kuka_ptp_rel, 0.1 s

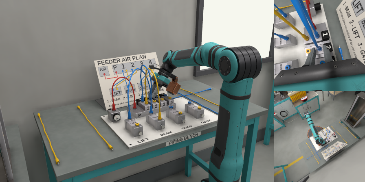R joints -1 -8 114 35 82 73, 542 135 97, -10 57 -82, 98 18 1, 26. Camera -724 596 623, 90 -27 -35, -29 -96 -3

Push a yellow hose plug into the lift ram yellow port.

PTP_REL {A1 0.55, A2 -0.19, A3 -1.73, A4 -0.19, A5 1.88, A6 0.67}
